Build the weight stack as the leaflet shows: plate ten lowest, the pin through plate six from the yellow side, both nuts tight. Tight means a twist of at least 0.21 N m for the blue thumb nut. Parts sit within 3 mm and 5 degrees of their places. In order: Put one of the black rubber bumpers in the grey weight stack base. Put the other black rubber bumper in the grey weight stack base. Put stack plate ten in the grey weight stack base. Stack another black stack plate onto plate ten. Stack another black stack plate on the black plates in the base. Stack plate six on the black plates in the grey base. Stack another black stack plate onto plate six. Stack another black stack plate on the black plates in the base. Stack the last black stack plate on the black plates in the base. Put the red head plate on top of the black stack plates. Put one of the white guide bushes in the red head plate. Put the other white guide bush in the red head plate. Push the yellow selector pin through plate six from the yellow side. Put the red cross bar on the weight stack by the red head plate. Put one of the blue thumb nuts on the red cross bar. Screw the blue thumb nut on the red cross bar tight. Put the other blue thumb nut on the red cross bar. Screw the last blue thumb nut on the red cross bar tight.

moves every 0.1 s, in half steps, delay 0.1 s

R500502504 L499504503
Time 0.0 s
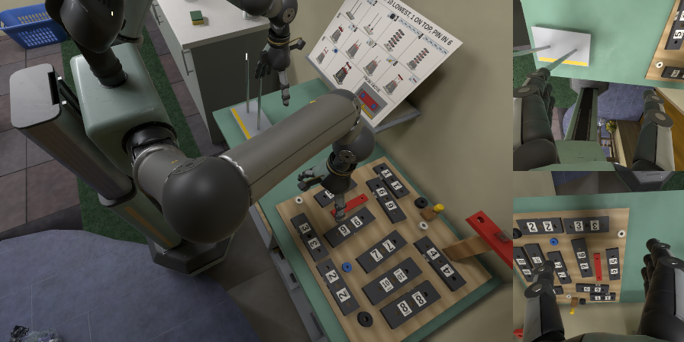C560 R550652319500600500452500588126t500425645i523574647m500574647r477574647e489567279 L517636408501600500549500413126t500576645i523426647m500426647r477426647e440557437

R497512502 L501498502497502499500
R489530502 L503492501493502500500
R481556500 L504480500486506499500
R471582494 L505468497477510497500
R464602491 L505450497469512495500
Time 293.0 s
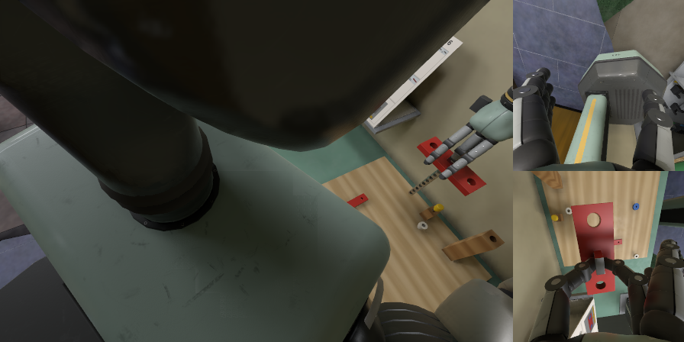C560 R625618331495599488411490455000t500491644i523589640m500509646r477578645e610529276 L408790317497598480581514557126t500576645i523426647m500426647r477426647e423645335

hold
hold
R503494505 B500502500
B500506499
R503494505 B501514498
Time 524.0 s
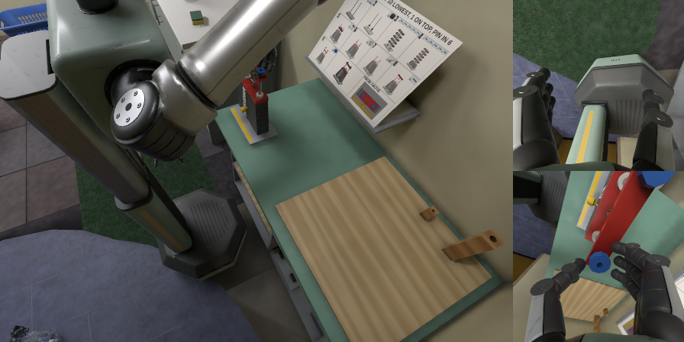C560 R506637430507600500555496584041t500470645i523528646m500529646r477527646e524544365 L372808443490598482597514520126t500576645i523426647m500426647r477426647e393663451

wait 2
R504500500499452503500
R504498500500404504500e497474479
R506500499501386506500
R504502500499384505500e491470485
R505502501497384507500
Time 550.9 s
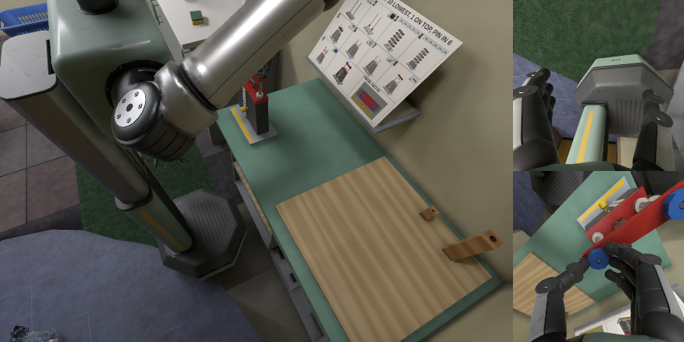C560 R508637430501600502533498594027t500478645i523516646m500522646r477516646e527545362 L372808443490598483597514520126t500576645i523426647m500426647r477426647e392663452

R499504505501568502500t500501500m500499500r500501500
Rt500499500m500501500
R504504502500504500500i500501500
Ri500502500m500501500r500501500
Rt500499500m500502500
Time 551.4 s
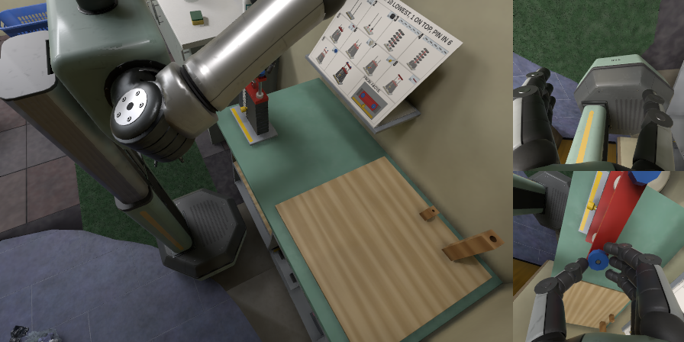C560 R507637430501600501559498580030t500476645i523517646m500523647r477517646e528548362 L372808443490598482597514520126t500576645i523426647m500426647r477426647e392663452

Rt500497500i500504500m500503500r500503500
Rt500493499i500509500m500507500r500509500
Rt500493499i500509501m500505500r500509501
Rt500496500m500503500r500508501
Rt500499500m500499500
Ri500502500m500499500
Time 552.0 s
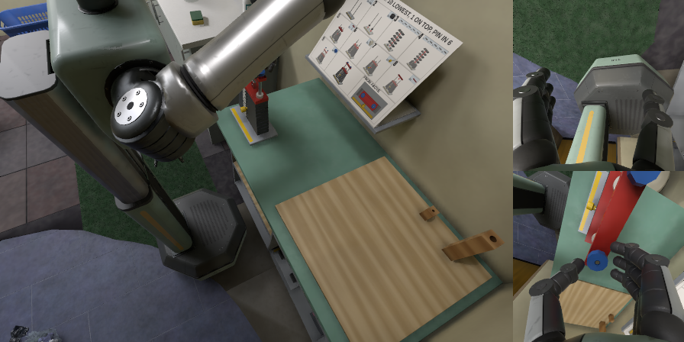C560 R507637431501600501559498581042t500469645i523527647m500529647r477527647e528548363 L372808443490598482597514520126t500576645i523426647m500426647r477426647e392663452

hold
hold
R503502501500464500500e492480495
R503502501500428500500
R503504498500406500500
R503504498501398502500e486470492
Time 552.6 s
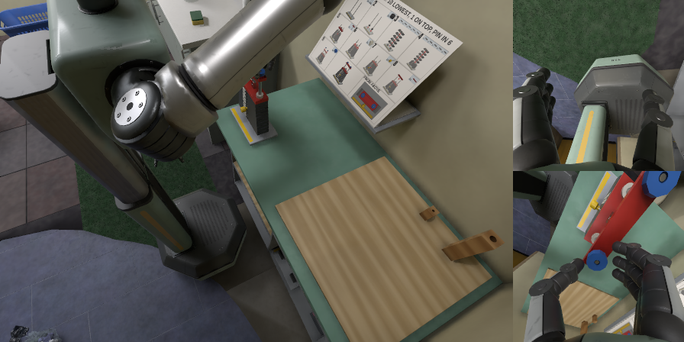C560 R507637431501600502528498596041t500470645i523528647m500528647r477528647e527545362 L372808443490598482597514520126t500576645i523426647m500426647r477426647e393663452

R503502498501394502500
R502502499498394501500
R502504499498392501500e478468502
R504504500500390500500
R504502500500388500500
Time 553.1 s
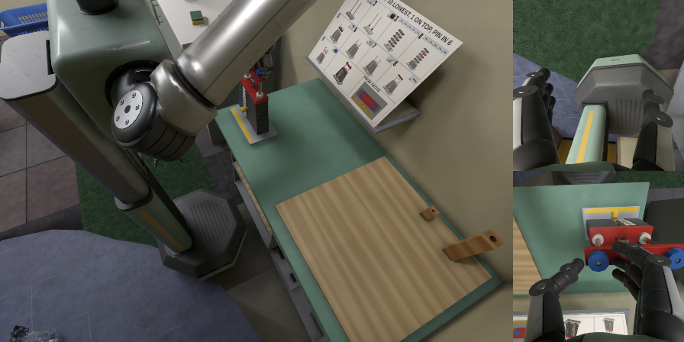C560 R507637431499600501435499576041t500470645i523528647m500528647r477528647e522538362 L372808443490598482597514520126t500576645i523426647m500426647r477426647e392663452

R503502498500388500500e471466501
R503502498501392502500
R502504499501394502500
R503504501500394500500e464466506
R504504500500394500500
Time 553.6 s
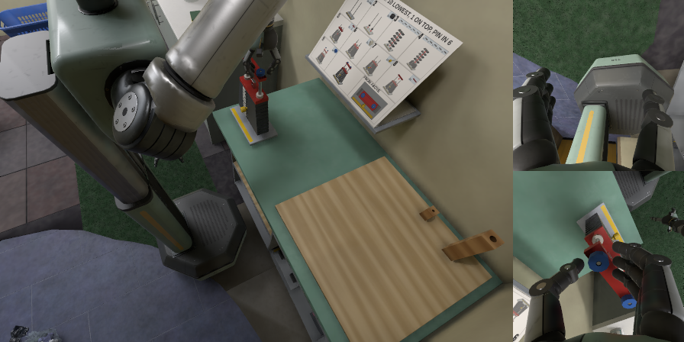C560 R507637431498600500401498484041t500470645i523528647m500528647r477528647e515531364 L372808443490598482597514520126t500576645i523426647m500426647r477426647e392663452

R503502501500392500500
R502502499500394500500t500502500i500498500m500498500r500498500
R503504498500406500500t500505500i500495500m500495500r500495500
R503508498500426500500t500505500m500495500e486486499
R504510500500460500500i500499500m500498500r500498500e499496498
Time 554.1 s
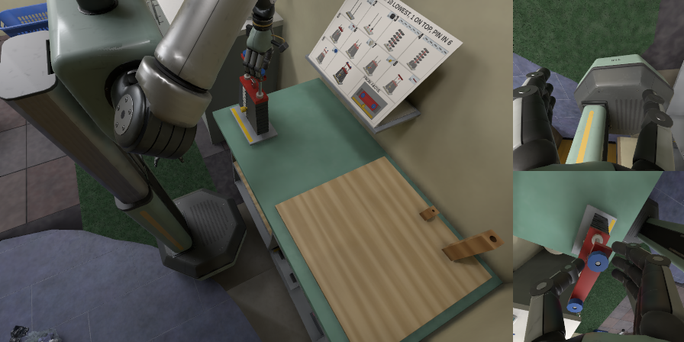C560 R507637431501600498454499411036t500472645i523525647m500526647r477525647e508526366 L372808443490598482597514520126t500576645i523426647m500426647r477426647e392663452

R503512501501486502500t500509498i500496499m500495499r500496499
Rt500502500i500497500m500497500r500497500
Rt500499500i500496500m500496500r500495500
R503506498t500499500i500496500m500496500
Ri500496500r500495500
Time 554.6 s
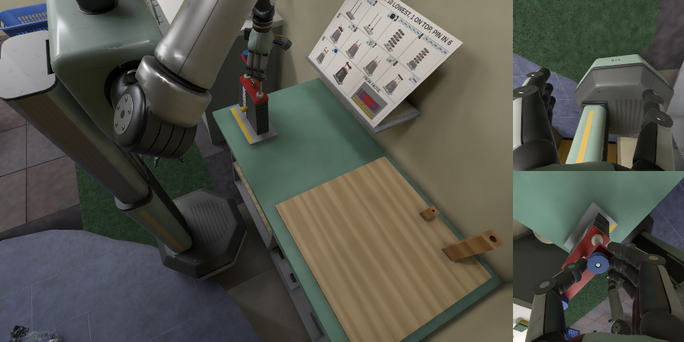C560 R507638430500600498465499406030t500474645i523519646m500521646r477518646e509527366 L372808443490598482597514520126t500576645i523426647m500426647r477426647e393663452

Ri500496500m500496500
Rr500498500
Rt500504499i500499500m500499500
Rt500513496i500495498m500495499r500495498
Rt500522492i500491497m500490497r500490496
Rt500523491i500490496m500487496r500489496
Rt500522491i500492497m500485496r500491497
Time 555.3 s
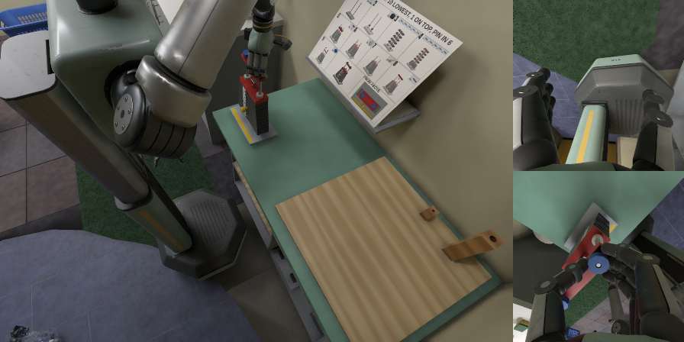C560 R507638431500600498465499406026t500479644i523509644m500522646r477508643e509527366 L372808443490598482597514520126t500576645i523426647m500426647r477426647e393663452

Rm500483496
Rt500519492i500498500m500483495
R501506495500500500500t500518493m500485497r500500501
Ri500501501m500486497
Rt500516494
Rt500515494i500502501m500487497
Rt500514495r500501500
R501506495500504500500t500513495i500502501m500488497
R501506495500526500500r500502500
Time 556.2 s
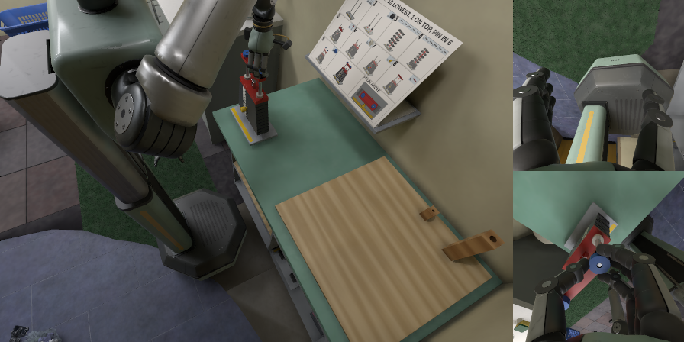C560 R507638431500600498465498407026t500479644i523507643m500522646r477504643e509527366 L372808443490598482597514520126t500576645i523426647m500426647r477426647e392663452

R502506496500548500500
R502506496500560500500t500512496i500501500m500487497r500502501
R502506496500558500500
R502506496500538500500
R502504496500516500500
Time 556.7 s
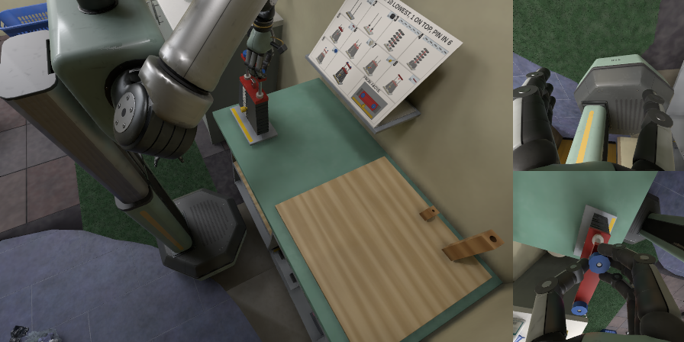C560 R507638431499600498430498429026t500479644i523508644m500522647r477507644e513530365 L372808443490598482597514520126t500576645i523426647m500426647r477426647e392663452

hold
hold
R502504496500526500500
R502504496500546500500
R504504495500536500500
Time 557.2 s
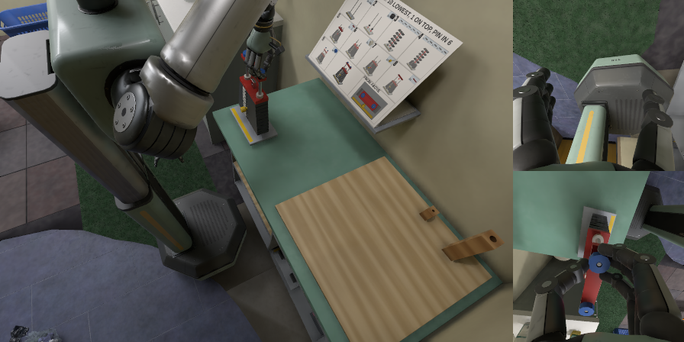C560 R507638431499600499421499439026t500479644i523508644m500522647r477507644e514531365 L372808443490598482597514520126t500576645i523426647m500426647r477426647e392663452

R504504495500516500500
hold
hold
R502504496500526500500e500496496
R502504496500546500500
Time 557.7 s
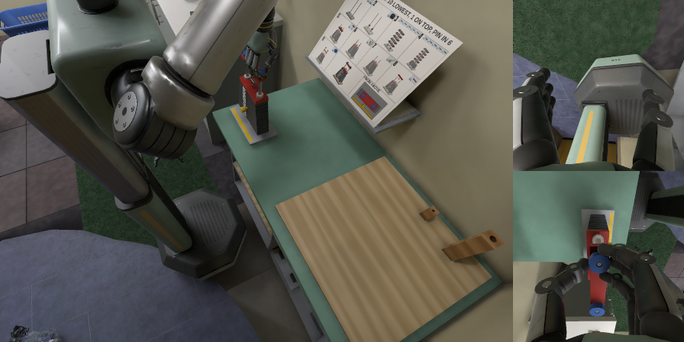C560 R507638431499600499414499448026t500479644i523508644m500522647r477507644e515532365 L372808443490598482597514520126t500576645i523426647m500426647r477426647e392663452

R502504496500536500500
R503504493
hold
hold
R501504495498504501500t500508497m500489496r500501500
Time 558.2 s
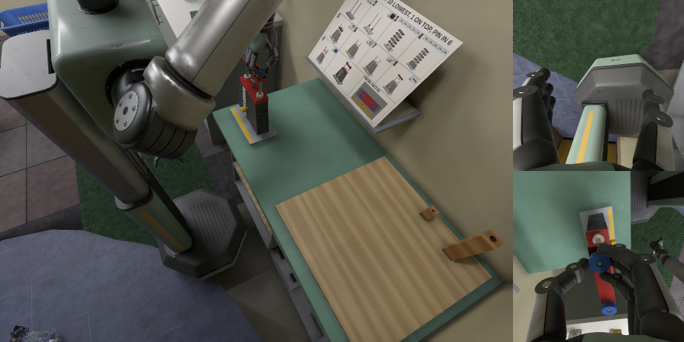C560 R507638431499600499406499465026t500479644i523508643m500523647r477507644e516533364 L372808443490598482597514520126t500576645i523426647m500426647r477426647e392663452

Rt500503499m500496499r500501500
Rt500499500m500501500
Ri500501500
Ri500502500m500501500r500501500
Rt500500499i500502500m500501500r500502500
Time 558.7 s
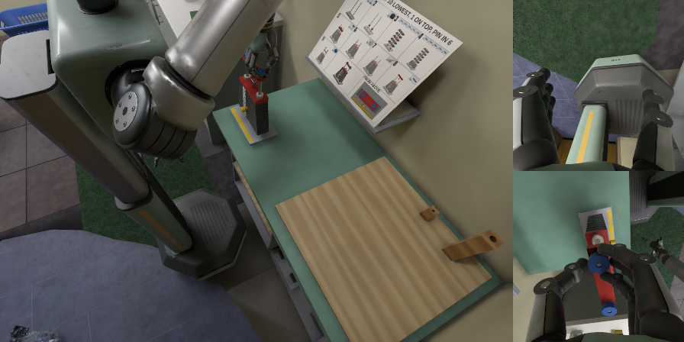C560 R507638431499600499406498467030t500476645i523509644m500524647r477508644e516533364 L372808443490598482597514520126t500576645i523426647m500426647r477426647e392663452

Rt500498500i500504500m500503500r500504500
Rt500493500i500510502m500506500r500510502
Rt500488500i500517502m500508499r500518502
Ri500517502r500518502
Rt500495500r500515501
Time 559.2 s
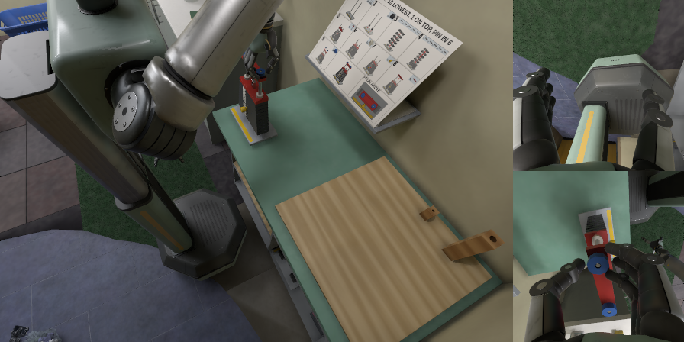C560 R507638431499600499406498467046t500467645i523524646m500531647r477523646e517533364 L372808443490598482597514520126t500576645i523426647m500426647r477426647e392663452

Rt500499500i500507501m500501500r500509501
Rt500502501m500499501r500504501
Rt500502500m500499500
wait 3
R503494501
R502482499
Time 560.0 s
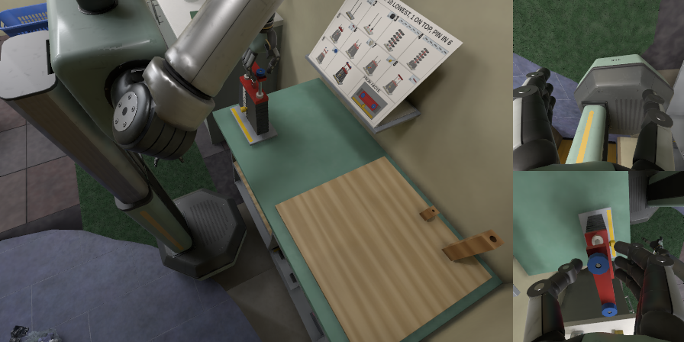C560 R507638431499600499406498467046t500467645i523530646m500531646r477531647e516533364 L372808443490598482597514520126t500576645i523426647m500426647r477426647e392663452

R503464498
R504448500
R504434500
R504430500
R502446499
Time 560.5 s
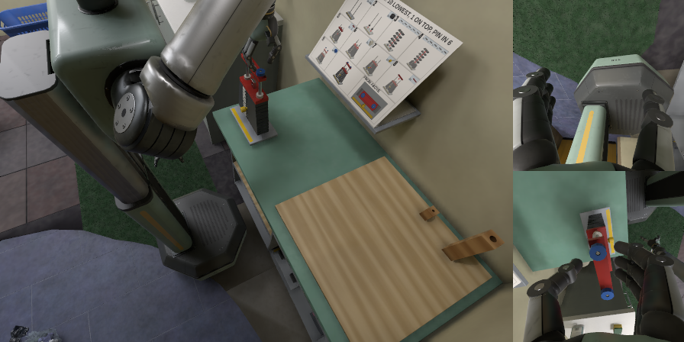C560 R507624431499600499406498467046t500467645i523530646m500531646r477531647e513525359 L372808443490598482597514520126t500576645i523426647m500426647r477426647e392663452

R502468499e478474487
R504486500
hold
hold
hold
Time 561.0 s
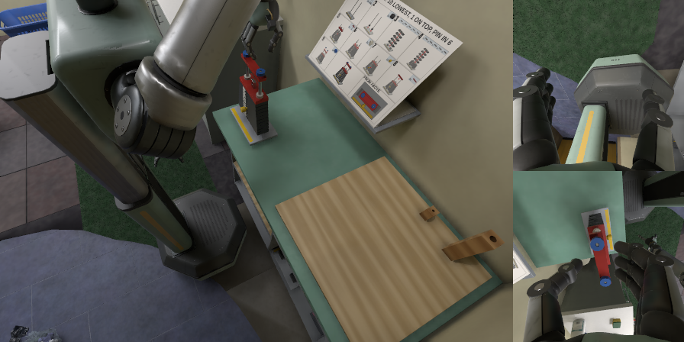C560 R507617430499600499406498467046t500467645i523530646m500531646r477531647e511522358 L372808443490598482597514520126t500576645i523426647m500426647r477426647e392663452

hold
hold
hold
hold
hold
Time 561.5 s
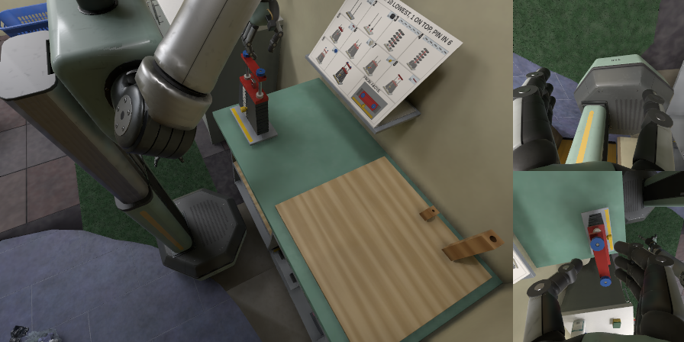C560 R507618430499600499406498467046t500467645i523530646m500531646r477531647e511522358 L372808443490598482597514520126t500576645i523426647m500426647r477426647e392663452

hold
hold
hold
hold
hold
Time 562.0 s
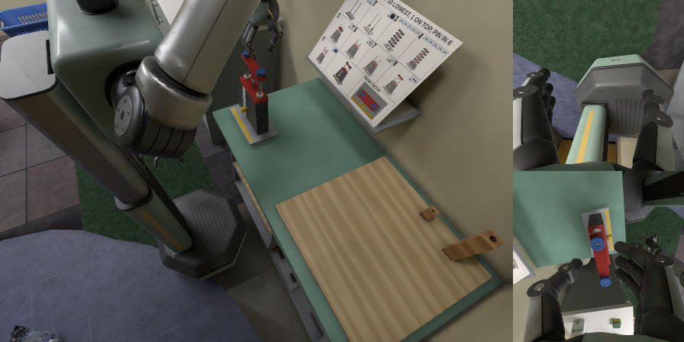C560 R507618430499600499406498467046t500467645i523530646m500531646r477531647e511523358 L372808443490598482597514520126t500576645i523426647m500426647r477426647e392663452

done
